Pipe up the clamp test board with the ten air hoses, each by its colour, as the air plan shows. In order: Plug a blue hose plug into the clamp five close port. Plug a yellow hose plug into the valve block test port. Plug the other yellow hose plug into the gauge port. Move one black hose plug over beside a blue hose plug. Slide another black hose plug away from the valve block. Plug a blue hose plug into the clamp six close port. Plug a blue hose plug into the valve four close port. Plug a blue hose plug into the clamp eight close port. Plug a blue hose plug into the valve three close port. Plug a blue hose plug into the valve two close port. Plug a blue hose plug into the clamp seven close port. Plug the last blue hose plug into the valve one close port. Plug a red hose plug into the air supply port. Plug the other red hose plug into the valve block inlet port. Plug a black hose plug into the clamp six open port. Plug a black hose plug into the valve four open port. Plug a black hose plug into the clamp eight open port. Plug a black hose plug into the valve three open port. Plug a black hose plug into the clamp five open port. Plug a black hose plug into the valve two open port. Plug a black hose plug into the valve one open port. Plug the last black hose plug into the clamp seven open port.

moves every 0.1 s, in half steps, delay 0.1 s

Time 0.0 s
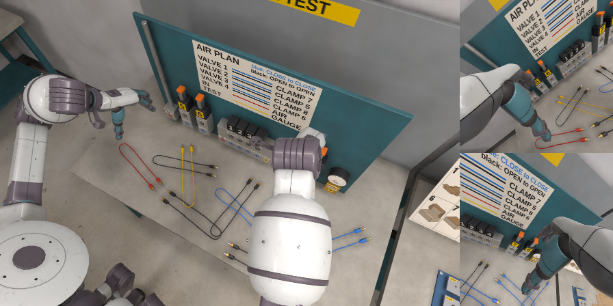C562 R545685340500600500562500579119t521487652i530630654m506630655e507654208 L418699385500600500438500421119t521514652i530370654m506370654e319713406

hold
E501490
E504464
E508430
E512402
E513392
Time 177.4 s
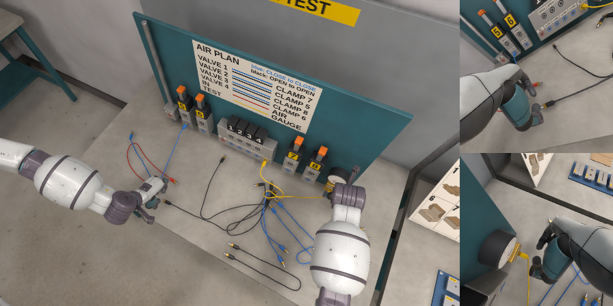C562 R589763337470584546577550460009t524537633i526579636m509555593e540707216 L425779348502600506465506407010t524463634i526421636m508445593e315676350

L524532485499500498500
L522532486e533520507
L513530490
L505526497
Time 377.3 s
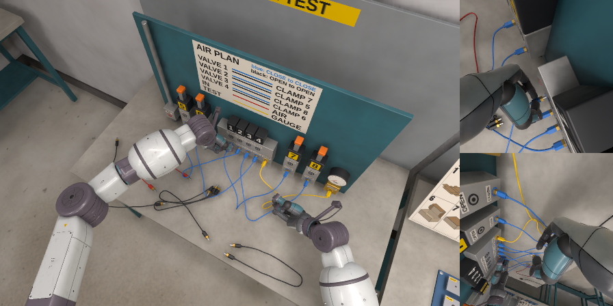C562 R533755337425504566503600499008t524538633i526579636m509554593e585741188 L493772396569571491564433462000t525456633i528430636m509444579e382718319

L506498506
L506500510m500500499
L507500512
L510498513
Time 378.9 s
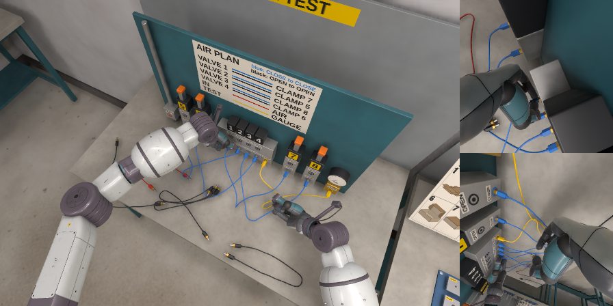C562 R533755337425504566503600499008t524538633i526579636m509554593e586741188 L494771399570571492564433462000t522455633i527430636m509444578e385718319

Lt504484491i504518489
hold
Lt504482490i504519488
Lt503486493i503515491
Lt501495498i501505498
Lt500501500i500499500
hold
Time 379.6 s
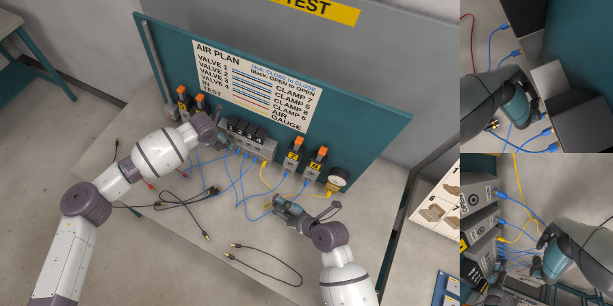C562 R533755337425504566503600499008t524538633i526579636m509554593e585741188 L494771399570571492564433462000t522456633i527430637m509444578e385718319

Lt500501500i500499500
Lt500502500i500499500
Lt500504500i500497500
Lt501507500i499492499m500501504
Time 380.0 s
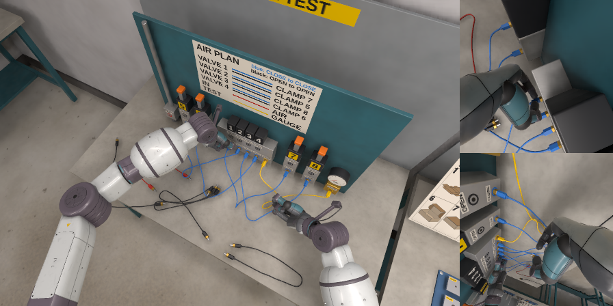C562 R533755337425504566503600499008t524538633i526579636m509554593e585741188 L494771398570571492564433462002t523458633i527427637m509444578e385718319

Lt501505500i499492499m500500507
Lt501502500i499496499m500499508
Lm500500508
Lm500501506
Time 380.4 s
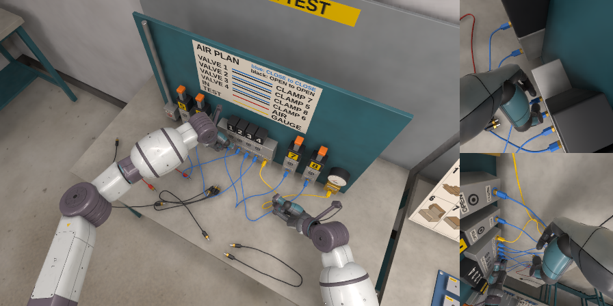C562 R533755337425504566503600499008t524538633i526579636m509554593e585741188 L494771398570571492564433462010t524462633i526420636m509444587e385718319

Li500501500m500501505
hold
Lm500500502
L498500501
L491494500
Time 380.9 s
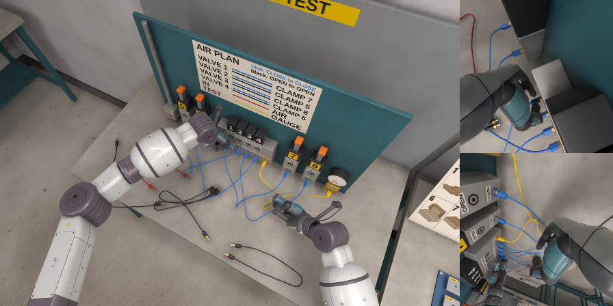C562 R533755337425504566503600499008t524538633i526579636m509554593e586741188 L494771398570571492564433462008t524462633i526421636m509446592e385718319

L481486499
L469478490e464486502
L462474482
L458474475
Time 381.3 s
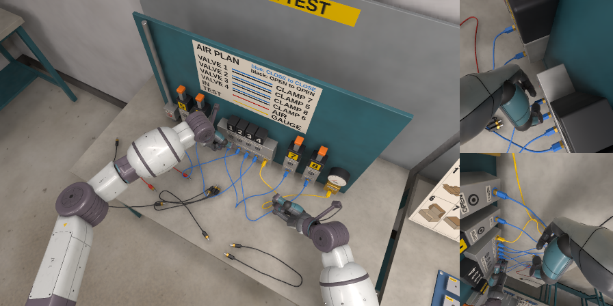C562 R533755337425504566503600499008t524538633i526579636m509554593e586741188 L490768397570571492564433462008t524462633i526421636m509446593e378716319

R500498500 L464478472
L478488481
hold
hold
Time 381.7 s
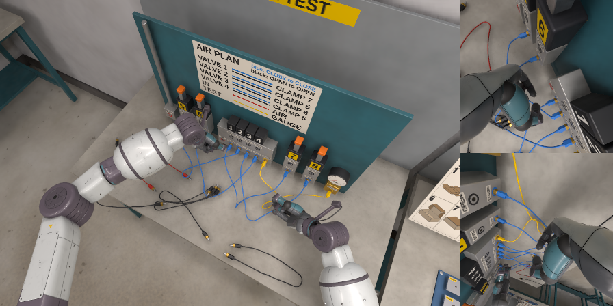C562 R533755336425504566503600499008t524538633i526579636m509554593e586741188 L483764393570571492564433462008t524462633i526421636m509446593e371715318

hold
L484492488502506503500
L465484474505512509500
L445476464507518512500
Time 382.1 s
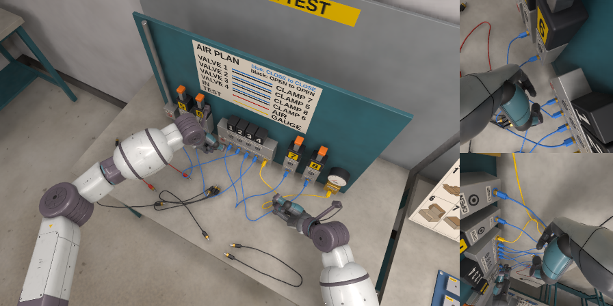C562 R533755337425504566503600499008t524538633i526579636m509554593e586741188 L482764391568573491564435460008t524462633i526421636m509446593e367714318

L438472459508524514500e440474490
L435470458507528517500
L435472458508528518500
L437480462508528518500
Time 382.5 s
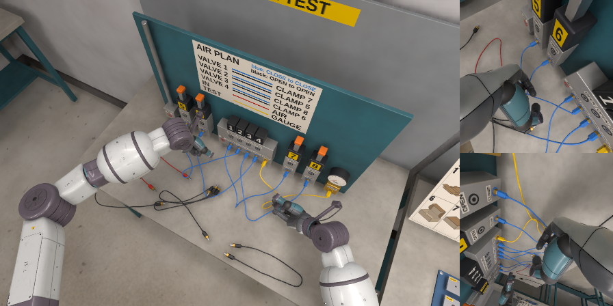C562 R533755337425503566503600499008t524538633i526579636m509554593e586741188 L469758383558580485563444446008t524462633i526421636m509446593e355710315

L437486466510530517500
L439490473510530513500
L440492479510530510500e439484477
L445496483512530505500
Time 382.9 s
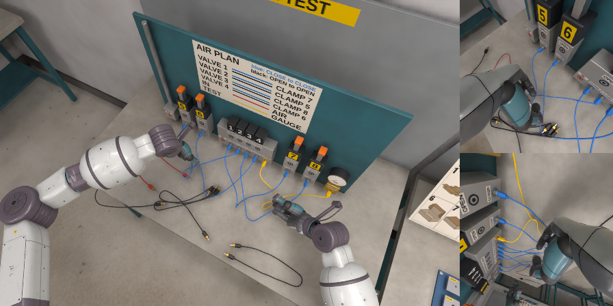C562 R533755337425503566503600499008t524538633i526579636m509554593e586741188 L456756376546587481556455430008t524462633i526421636m509446593e343707311

L447500488513532502500
L449504487512532500500
L450506489512532500500
L451508491513532499500
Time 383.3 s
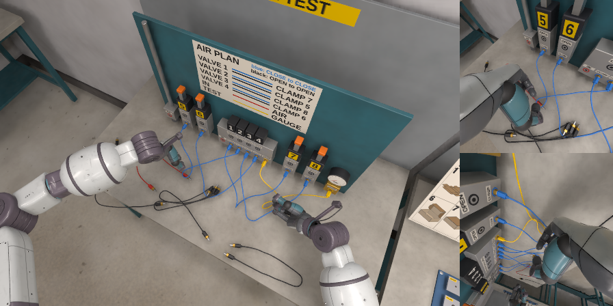C562 R533755337425503566503600499008t524538633i526579636m509554593e586741188 L445756373540590480539464415008t524462633i526421636m509446593e330706305

L452508493513532499500
L453510494513530499500
L454514496513530499500
L456516495513530499500
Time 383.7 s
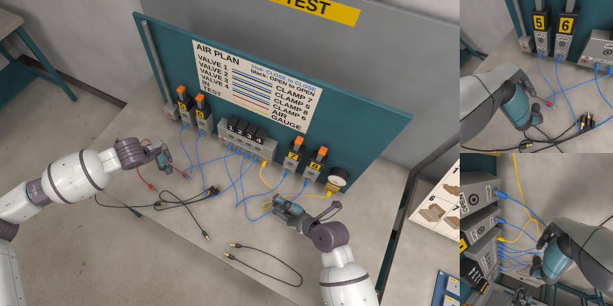C562 R533755336425504566503600499008t524538633i526579636m509554593e586741188 L435758372535592480519473406008t524462633i526421636m509446593e319705298

L458514494513532499500
L458518494513532499500
L457520497512530498500
L456524495512530498500
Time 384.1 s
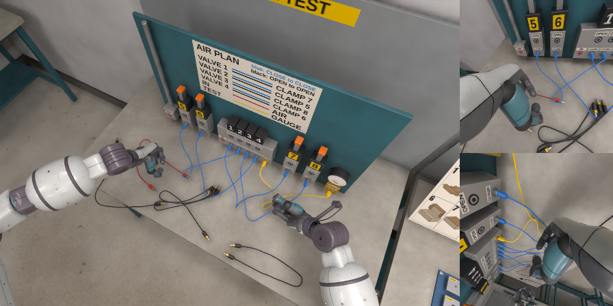C562 R533755337425503566503600499008t524538633i526579636m509554593e586741188 L426761371530594482497482402008t524462633i526421636m509446593e310704290

L455522493513530499500
L456522491513532499500
L457524490512532498500
L459534489511532496500
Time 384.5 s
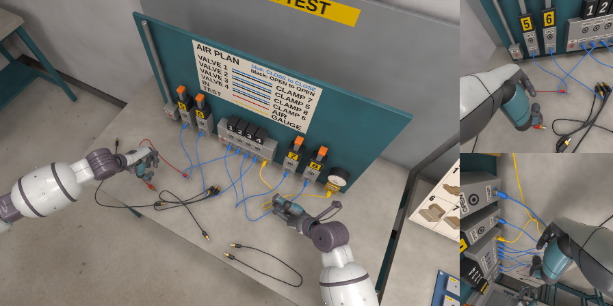C562 R533755337425504566503600499008t524538633i526579636m509554593e586741188 L417766369527595485475491404008t524462633i526421636m509446593e302702283

L459542489509530495500
L462546489508528493500
L467542491505526493500
L475536493504520495500
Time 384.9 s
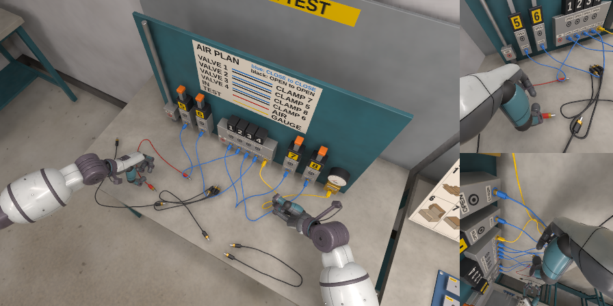C562 R533755337425504566503600499008t524538633i526579636m509554593e586741188 L409774367527595485455499411008t524462633i526421636m509446593e297701277

L484526495503512496500
L495514496502506499500
hold
hold
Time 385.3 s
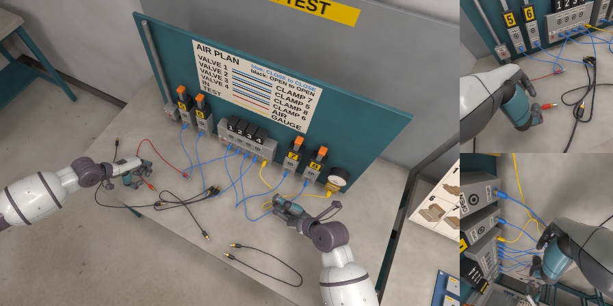C562 R533755337425504566503600499008t524538633i526579636m509554593e586741188 L406779366527595485448501415008t524462633i526421636m509446593e296701276

L500500500
L502502499
L508514493
L517526486
L522532483502500499500
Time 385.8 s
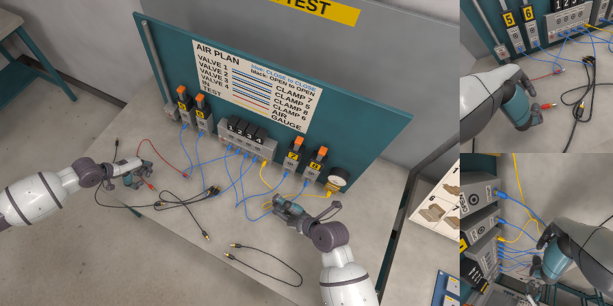C562 R533755337425504566503600499008t524538633i526579636m509554593e586741188 L407780365527595485448501415008t524462633i526421636m509446593e297702277

L521532484
L513530490
L505526497
L501520502
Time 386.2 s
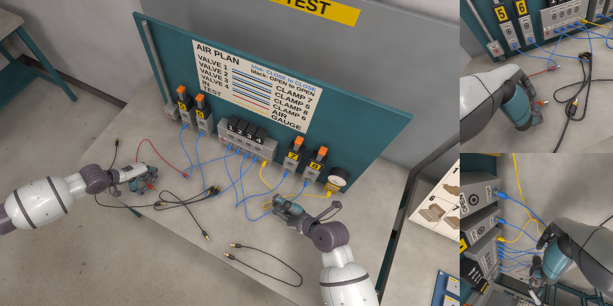C562 R533755337425504566503600499008t524538633i526579636m509554593e586741188 L411787363527595486448502415008t524462633i526421636m509446593e298704278

L501514502
L500508500
hold
hold
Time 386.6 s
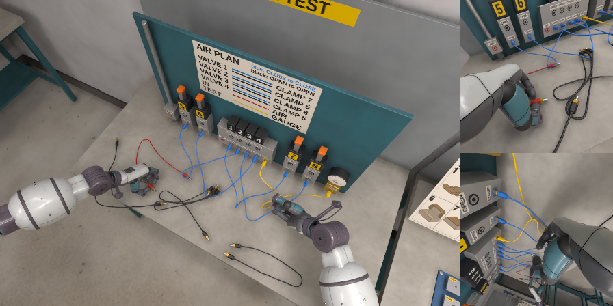C562 R533755337425504566503600499008t524538633i526579636m509554593e586741188 L411789363527595486448502415008t524462633i526421636m509446593e298705278

Lt500497500i500504500
Lt501496500i501505500
Li501505500
Lt500497500i501505500
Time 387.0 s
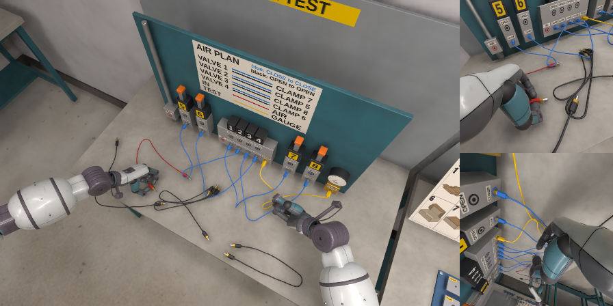C562 R533755337425504566503600499008t524538633i526579636m509554593e586741188 L411789363527595486448502415003t524459633i527426636m509446593e298705278

Lt500497500i501505500
Lt500502500i500501499
Lt500500499i500502498m500500499
Lt500498498i500502498m500501496
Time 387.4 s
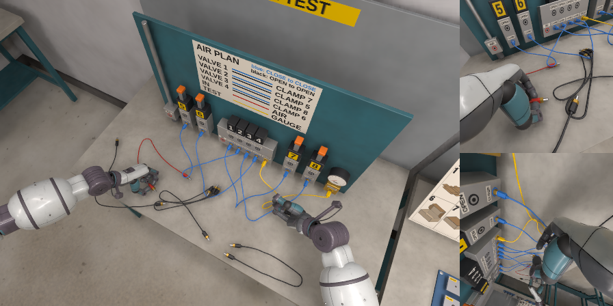C562 R533755337425504566503600499008t524538633i526579636m509554593e586741188 L411789363527595486448502415002t524459633i527428635m509446592e298705278

Lt500496499i500503499
Lm500500496
Lm500500496
Li501503499m500500496
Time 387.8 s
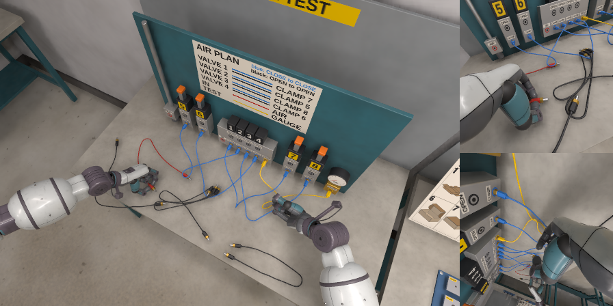C562 R533755336425504566503600499008t524538633i526579636m509554593e586741188 L411789363527595486448502415000t524458633i527429635m509446587e298705278

Lt501497499m500500496
L500496500m500500496
L502488499
L502482499t500496498i500503499m500499498
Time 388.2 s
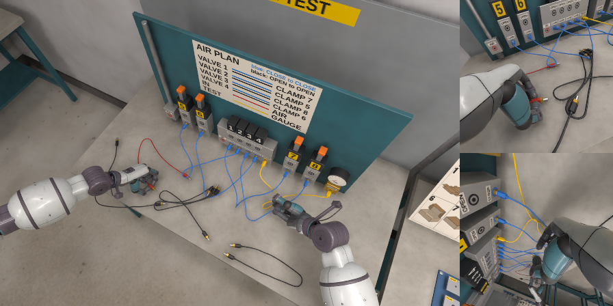C562 R533755337425504566503600499008t524538633i526579636m509554593e586741188 L411788363527595486448502415000t525458633i528429635m509446582e298704278

L500480500t500498499i500502500
L498480501m500499501
L498480501m500500503
L498480501
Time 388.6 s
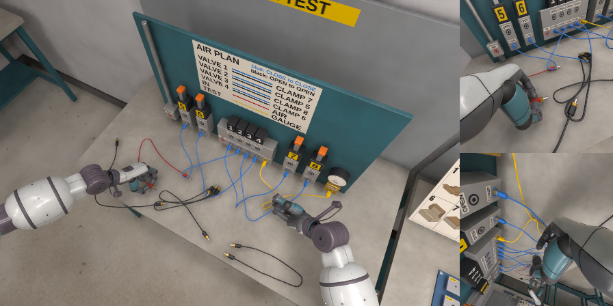C562 R533755337425504566503600499008t524538633i526579636m509554593e586741188 L411784363527595486448502415000t525457633i527429636m509445583e297703277

L500482500
L500486500
hold
hold
